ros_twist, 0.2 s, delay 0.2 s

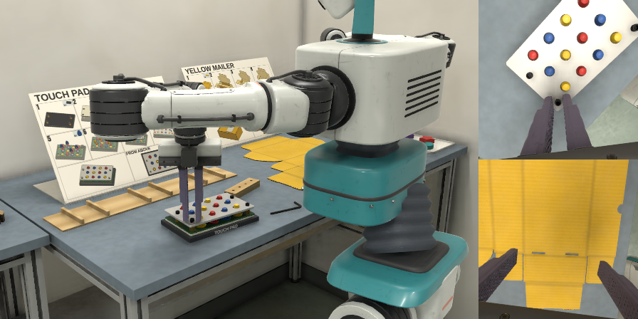R 332 -347 950, 0 0 -100, -97 23 0, 126. L 326 236 878, 0 0 -100, -77 -64 0, 15. Base. Camera -446 1027 1354, 60 -74 -30, -78 -63 0

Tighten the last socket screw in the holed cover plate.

right_twist: {linear: {x: 0.000, y: 0.000, z: 0.000}, angular: {x: 0.00, y: 0.00, z: 0.00}}
right_gripper: {position: 0.126}
left_twist: {linear: {x: 0.003, y: 0.001, z: 0.004}, angular: {x: 0.00, y: 0.00, z: 1.65}}
left_gripper: {position: 0.015}
cmd_vel: {linear: {x: 0.000, y: 0.000}, angular: {z: 0.00}}
